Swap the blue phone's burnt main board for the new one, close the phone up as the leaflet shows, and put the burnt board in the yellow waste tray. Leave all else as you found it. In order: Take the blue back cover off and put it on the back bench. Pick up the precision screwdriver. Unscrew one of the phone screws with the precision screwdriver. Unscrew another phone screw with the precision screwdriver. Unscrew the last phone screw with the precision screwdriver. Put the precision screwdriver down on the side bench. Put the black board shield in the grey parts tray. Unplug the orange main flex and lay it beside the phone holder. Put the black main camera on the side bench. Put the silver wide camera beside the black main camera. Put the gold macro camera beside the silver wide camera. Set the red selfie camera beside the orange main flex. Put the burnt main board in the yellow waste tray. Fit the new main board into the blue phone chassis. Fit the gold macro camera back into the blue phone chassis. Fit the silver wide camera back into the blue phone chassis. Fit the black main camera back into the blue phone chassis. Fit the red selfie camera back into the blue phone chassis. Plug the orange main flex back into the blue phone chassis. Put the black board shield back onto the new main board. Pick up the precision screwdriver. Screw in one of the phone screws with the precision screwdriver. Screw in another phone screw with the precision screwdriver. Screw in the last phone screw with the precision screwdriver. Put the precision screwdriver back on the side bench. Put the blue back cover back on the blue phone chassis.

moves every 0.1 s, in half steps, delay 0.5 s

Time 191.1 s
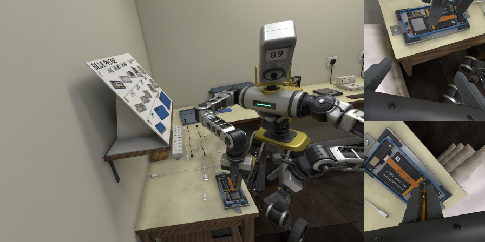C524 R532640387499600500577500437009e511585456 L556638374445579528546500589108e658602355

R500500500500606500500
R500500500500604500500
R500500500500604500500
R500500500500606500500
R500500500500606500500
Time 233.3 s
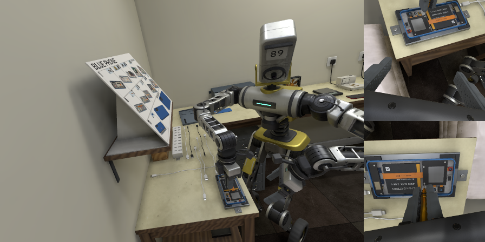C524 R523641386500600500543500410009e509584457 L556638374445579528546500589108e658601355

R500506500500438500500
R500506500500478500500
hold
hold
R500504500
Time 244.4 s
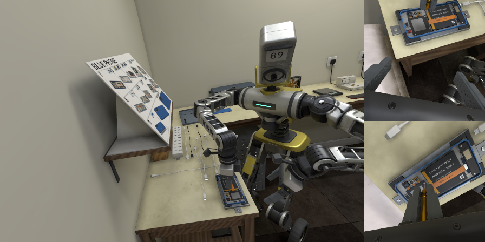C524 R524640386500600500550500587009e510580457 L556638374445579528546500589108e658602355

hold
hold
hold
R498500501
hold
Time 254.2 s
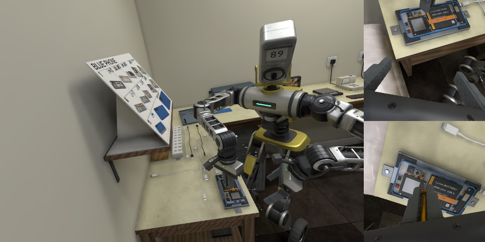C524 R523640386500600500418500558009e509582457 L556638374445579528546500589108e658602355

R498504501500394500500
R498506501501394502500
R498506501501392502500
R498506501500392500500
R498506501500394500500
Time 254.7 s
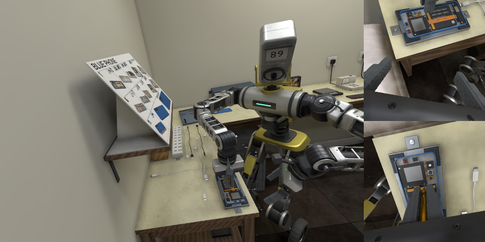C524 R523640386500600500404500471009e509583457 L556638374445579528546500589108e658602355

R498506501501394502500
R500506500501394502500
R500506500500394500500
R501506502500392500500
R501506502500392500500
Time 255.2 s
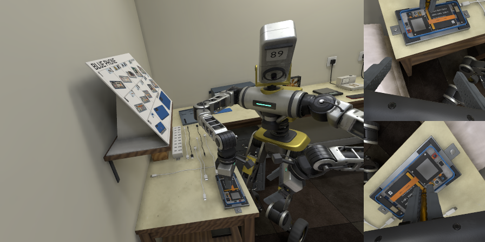C524 R523640386500600499474500403009e509584457 L556638374445579528546500589108e658602355

R500506500503394501500
R500506500503394501500
R500506500500400500500
R500506500500438500500
R500506500500478500500
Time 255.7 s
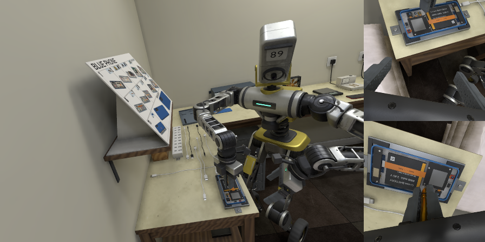C524 R524640386500600499569499427009e509584457 L556638374445579528546500589108e658602355

hold
hold
R500504500
R500502500
R500500500
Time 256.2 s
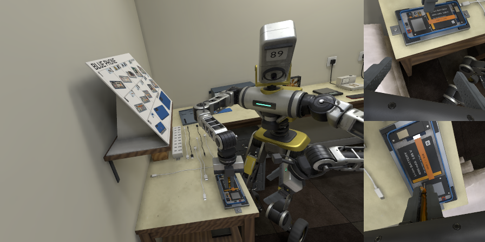C524 R524640386500600500600500496009e509585457 L556638374445579528546500589108e658602355

R500498500500508500500
R500496500500544500500
R500498500500584500500
R500500500500602500500
R498500501500606500500
R498500501500606500500
R500500500499606498500
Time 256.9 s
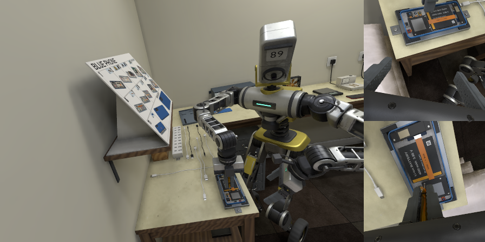C524 R524640386500600500596500473009e509584457 L556638374445579528546500589108e658602355

R500500500499606498500
R500500500500606500500
R500500500500604500500
R502500499500604500500
R500500500500606500500
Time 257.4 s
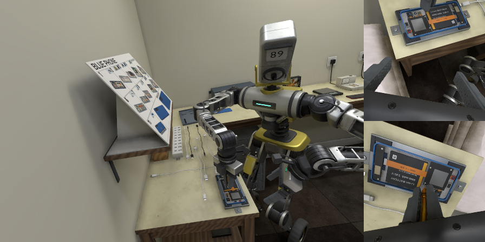C524 R523640386500600500537500407009e509584457 L556638374445579528546500589108e658602355

R500500500500606500500
R500500500500606500500
R500500500500606500500
R500500500500606500500e502488499
R500500500500606500500
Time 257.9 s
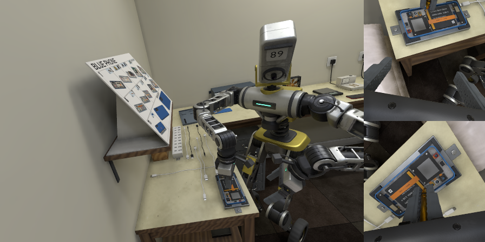C524 R523640386500600500441500419009e509584457 L556638374445579528546500589108e658602355

R500500500500606500500
R500500500500598500500 L500500500
R500500500500560500500
R500500500500520500500
hold
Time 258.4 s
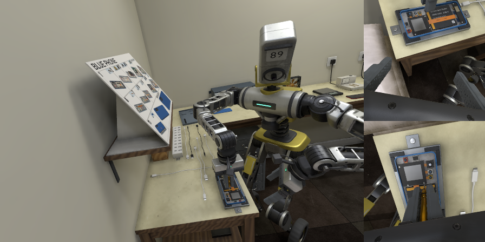C524 R523640386500600500400500508009e509582457 L556638374445579528546500589108e658602355

hold
R502498499500516500500
R502498499500532500500
R504498498500536500500 L502500499
R503500496500534500500
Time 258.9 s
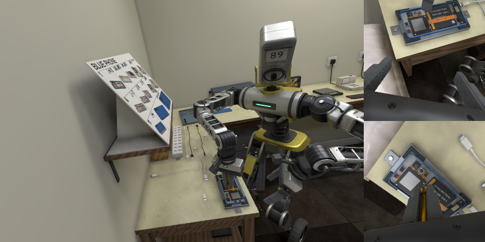C524 R523640386500600500415500553009e509581457 L556638374445579528546500589108e658602355

R504500495500534500500 L501500497
R506500494500536500500 L501500497
R506498494500536500500 L503500496
R505498493500536500500 L502500495
R507498492500536500500 L502500495
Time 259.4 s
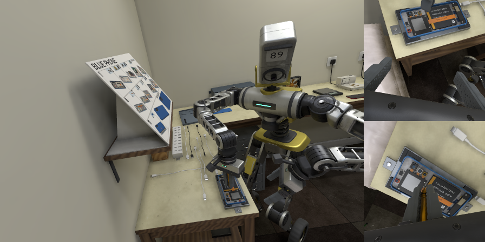C524 R524640386500600500431500573009e510581457 L556638374445579528546500589108e658602355

R510500493500534500500 L503500496
R510500493500534500500 L505500497
R510500493500536500500 L503500496
R511500492500536500500 L503500496
R511500492500534500500 L503498496
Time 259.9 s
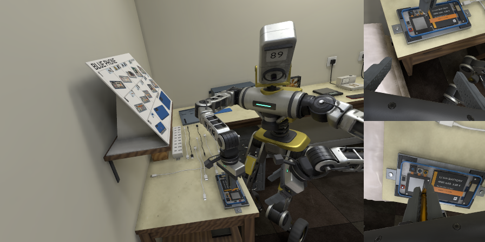C524 R526640384500600500460500592009e512580455 L557638373445579528546500589108e659602355

R509500491500534500500 L503500496
R509500491500536500500 L502502495
R510502490500536500500 L503502494
R509502491500534500500 L504500495
R510500493500534500500 L503500496
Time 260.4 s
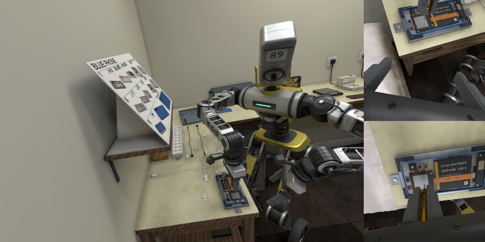C524 R529640382500600500493500600009e514580452 L558638372445579528546500589108e660601355

R510500493500536500500 L503500496
R507500492500536500500 L503500496
R508500494500534500500 L503500496
R508502494500534500500 L503500496
R506502494500536500500 L504500498
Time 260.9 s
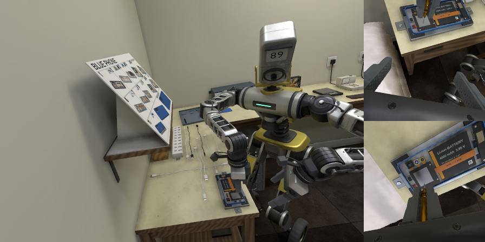C524 R532640379500600500531500595009e518580450 L558638370445579528546500589108e660601355

R504502495500536500500
R504502495500536500500 L501500497
R503500496500534500500
R500500500500532500500 L501500497
R500500500500520500500
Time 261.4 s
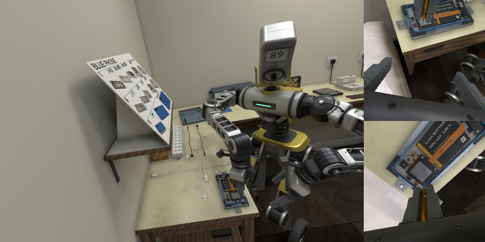C524 R534640377500600500562500579009e520580448 L559638370445579528546500589108e661600356

hold
hold
hold
R498502501
R498504501
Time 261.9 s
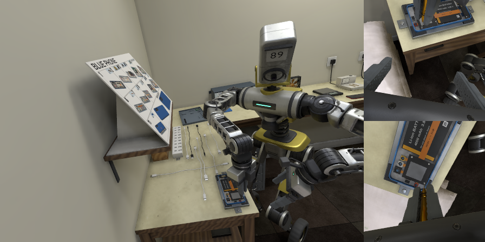C524 R534640377500600500580500560009e521580447 L559638369445579528546500589108e661600356

R500506500
R500506500500494500500
R500508500500456500500
R500508500500416500500
R500508500500400500500
R500508500500396500500
R500508500500394500500
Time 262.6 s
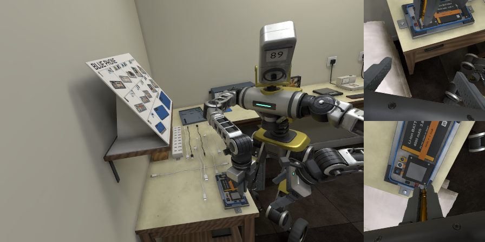C524 R534641377500600500579500561009e521580447 L559638369445579528546500589108e661600356

R500508500500394500500
R501508502502396499500
R499508503502396499500
R498508501500394500500
R498510501500394500500
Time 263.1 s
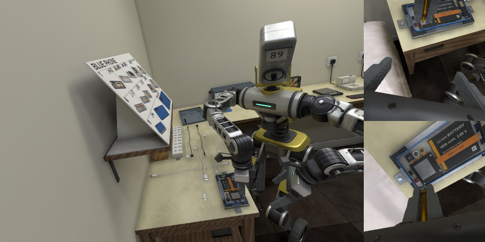C524 R534641377500600500510501600009e521581448 L559638369445579528546500589108e661600356

R498510501501396502500
R498510501501396502500
R498508501501394502500
R498508501500394500500
R498508501500396500500
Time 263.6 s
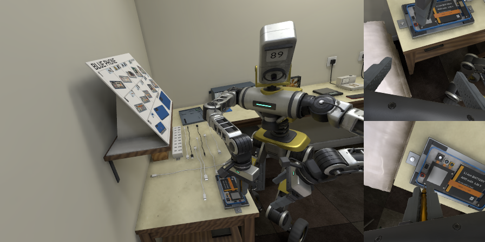C524 R534641377501600499422501562009e520583448 L559638369445579528546500589108e661600356

R498508501501396502500
R498508501501396502500
R497508499501396502500
R497508499500394500500
R497508499500394500500
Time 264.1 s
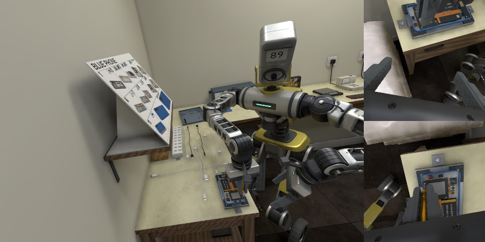C524 R534641377501600499405500468009e520583448 L559638369445579528546500589108e661600356

R497508499500396500500
R497508499501396502500
R499508498501394502500
R499508498500394500500
R499508498500396500500
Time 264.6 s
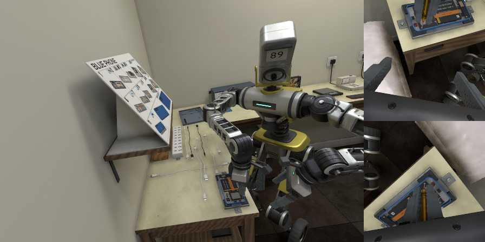C524 R534641377500600500476500403009e520584448 L559638369445579528546500589108e661600356

R499510498498396501500
R500508500498394501500
R499508498500402500500
R499508498502440499500
R500508500500478500500
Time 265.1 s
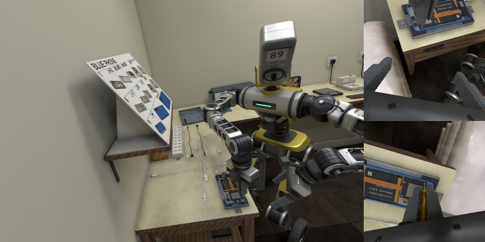C524 R534641377500600500568500427009e520584448 L559638369445579528546500589108e661600356

hold
hold
R500506500
R500502500
R500500500
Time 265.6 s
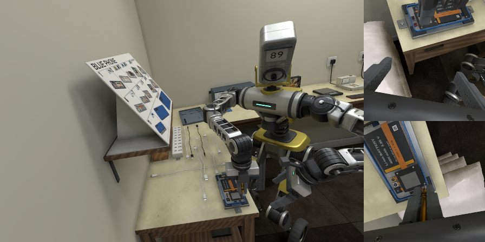C524 R534641377500600500600500494009e520585448 L559638369445579528546500589108e661600356

R500498500500508500500
R500498500500546500500
R500498500500584500500
R500500500500602500500
R502500499500604500500
R502500499499604498500
R500500500499606498500
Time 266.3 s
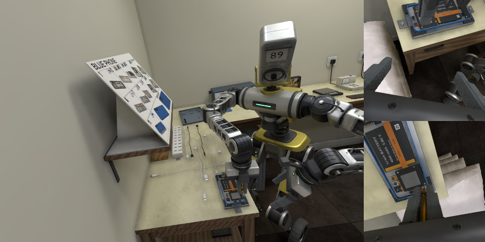C524 R534640377500600500598500480009e520584448 L559638369445579528546500589108e661600356

R498500501500606500500
R499500498500604500500
R499500498500604500500
R500500500500606500500
R500500500500606500500
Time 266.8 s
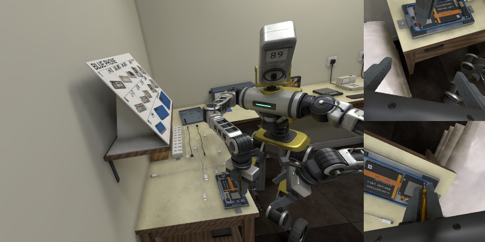C524 R534640377500600500536500407009e520584448 L559638369445579528546500589108e661600356

R500500500500606500500
R500500500500604500500
R501500502500604500500
R501500502500606500500
R500500500500606500500
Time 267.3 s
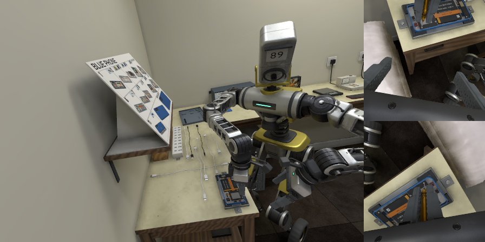C524 R534640377500600500449500414009e520583448 L559638369445579528546500589108e661600356

R500500500500604500500
R502500499500604500500
R500500500500606500500
R500500500500606500500
R499500498500606500500
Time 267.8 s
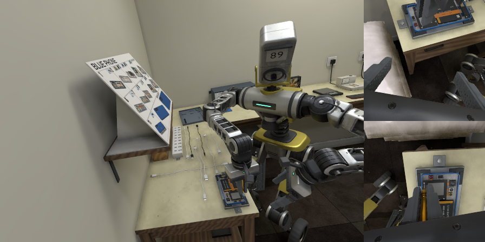C524 R534640377500600500400500498009e520583448 L559638369445579528546500589108e661600356

R499500498500606500500
R500500500500604500500
R501500502500604500500
R498500501500606500500
R498500501500606500500
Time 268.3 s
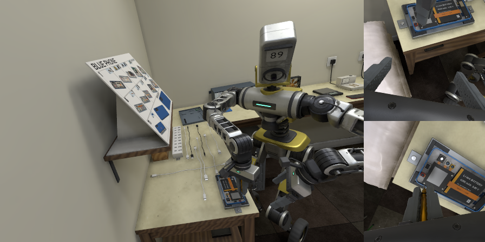C524 R534640377500600500445500584009e521582448 L559638369445579528546500589108e661600356

R500500500500606500500
R502498499500598500500
R502498499500560500500
hold
hold
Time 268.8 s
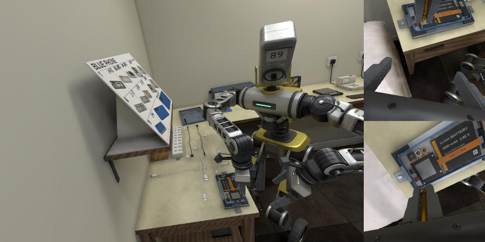C524 R534640377500600500551500586009e521581448 L559638369445579528546500589108e661600356

R500500500500500500500
hold
hold
R500504500
R500506500
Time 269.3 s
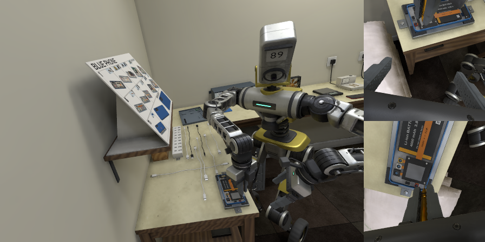C524 R534640377500600500585500553009e521580448 L559638369445579528546500589108e661600356

R500506500
R500506500500494500500
R501508502500456500500
R501508502500414500500
R501508502502398499500
R499508503502394499500
R498508501502392499500
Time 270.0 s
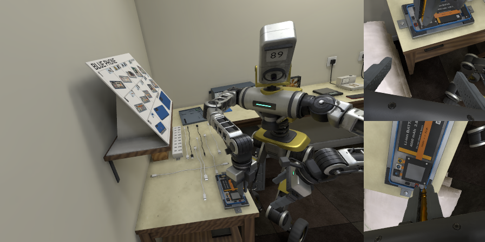C524 R534641377500600500584501555009e521580448 L559638369445579528546500589108e661600356

R498508501500394500500
R498508501501394502500
R498508501501394502500
R498508501501394502500
R498506501500392500500
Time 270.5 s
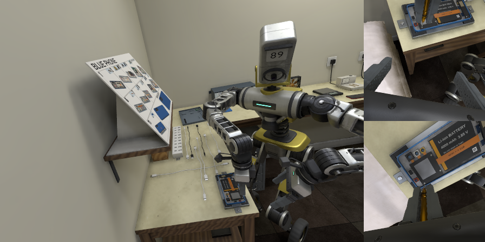C524 R534641377501600500507500600009e520582448 L559638369445579528546500589108e662600356

R498508501500392500500
R497508499500394500500
R497508499501394502500
R497508499501394502500
R497508499500394500500
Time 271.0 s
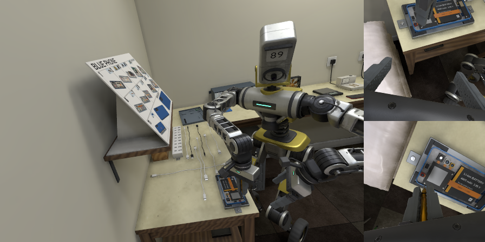C524 R534641377500600500419500559009e520583448 L559638369445579528546500589108e661600356

R499508498500394500500
R499508498498394501500
R500508500498392501500
R500508500500392500500
R500508500500394500500
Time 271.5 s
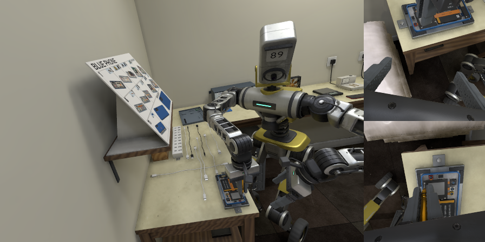C524 R534641377500600500407500463009e520583448 L559638369445579528546500589108e661600356

R500508500500394500500
R500508500500394500500
R500508500502394499500
R502508499502392499500
R502508499500392500500
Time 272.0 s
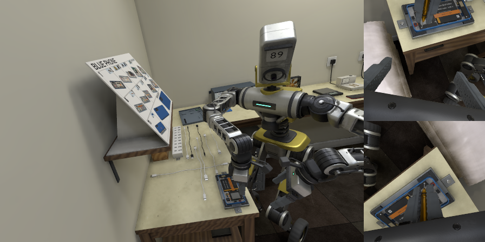C524 R534641377500600500483500402009e520584448 L559638369445579528546500589108e661600356

R500508500500394500500
R500508500500394500500
R500508500500400500500
R500508500500438500500
R500508500500478500500
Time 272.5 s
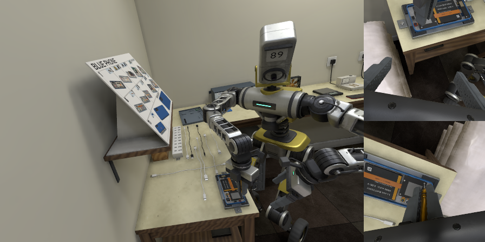C524 R534641377500600500574500433009e520584448 L559638369445579528546500589108e661600356

hold
hold
R500506500
R500504500
R500500500
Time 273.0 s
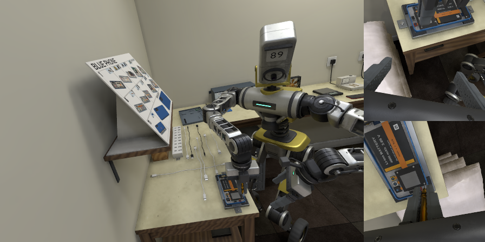C524 R534641377500600499600500495009e520585448 L559638369445579528546500589108e661600356

R500498500500508500500
R500498500500544500500
R500500500500584500500
R500500500500602500500
R500500500500604500500
R502500499500604500500
R502500499500606500500
R500500500499606498500
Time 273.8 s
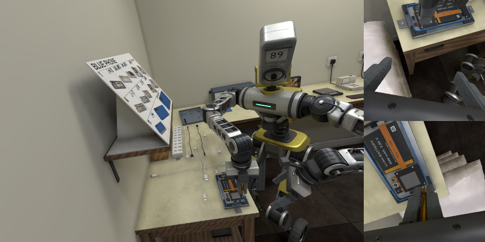C524 R534640377500600499593500462009e520584448 L559638369445579528546500589108e661600356

R500500500499604498500
R500500500500604500500
R500500500500606500500
R498500501500606500500
R498500501500606500500
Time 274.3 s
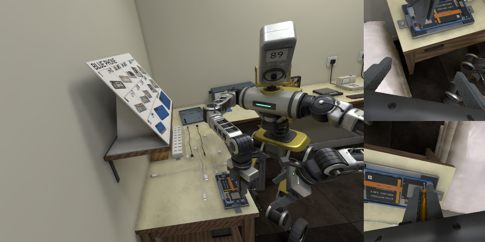C524 R534640377500600500527500404009e520584448 L559638369445579528546500589108e661600356

R500500500500606500500
R500500500500604500500
R500500500500604500500
R500500500500606500500
R500500500500606500500
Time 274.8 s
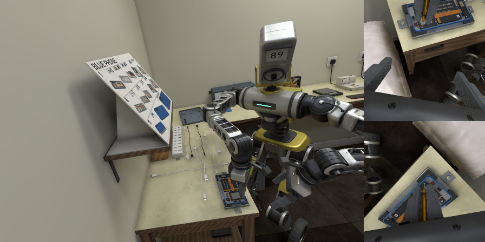C524 R534640377500600500433500426009e520583448 L559638369445579528546500589108e661600356

R500500500500604500500
R500500500500604500500
R502500499500606500500
R502500499500606500500
R500500500500606500500
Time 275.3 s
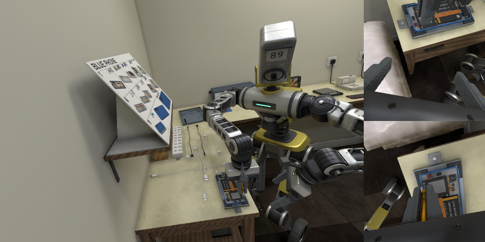C524 R534640377500600500402500518009e520583448 L559638369445579528546500589108e661600356

R500500500500606500500
R500500500500604500500
R500500500500604500500
R498500501500606500500
R498500501500606500500
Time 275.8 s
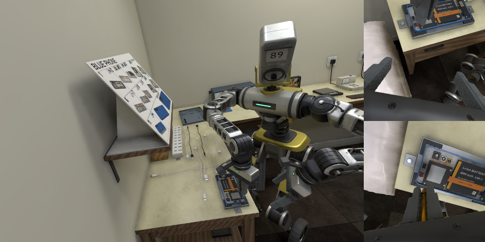C524 R534640377500600500463500593009e521582448 L559638369445579528546500589108e661600356

R500500500500598500500
R500498500500560500500
hold
hold
R500502500499500498500
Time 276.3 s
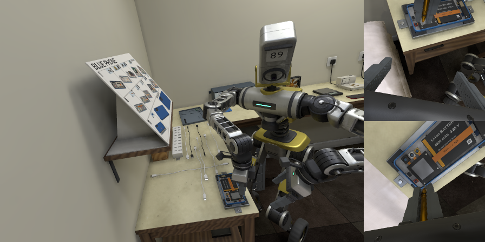C524 R534641377500600500560500580009e521581448 L559638369445579528546500589108e661600356

hold
R501500502500500500500
R503500501
R502502499
hold
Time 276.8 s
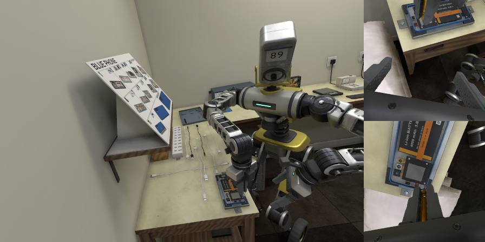C524 R534640377500600500585500553009e521581448 L559638369445579528546500589108e661600356

hold
hold
hold
hold
R498502501
